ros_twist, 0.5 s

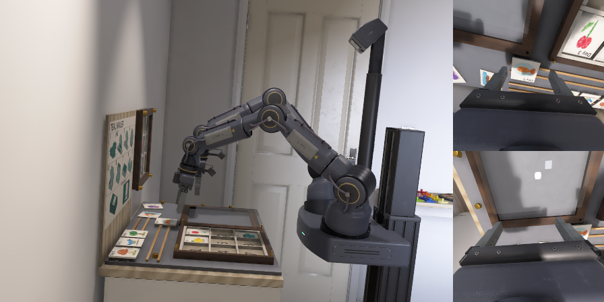R 565 -198 958, 0 0 -100, -1 100 0, 110. L 623 -23 931, 18 -1 -98, -12 99 -3, 86. Base. Camera 521 1636 1332, -3 -99 -11, -100 2 8

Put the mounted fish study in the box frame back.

right_twist: {linear: {x: 0.000, y: 0.000, z: 0.000}, angular: {x: 0.00, y: 0.00, z: 0.00}}
right_gripper: {position: 0.110}
left_twist: {linear: {x: 0.030, y: -0.009, z: -0.069}, angular: {x: 0.05, y: -0.03, z: -0.16}}
left_gripper: {position: 0.086}
cmd_vel: {linear: {x: 0.000, y: 0.000}, angular: {z: 0.000}}
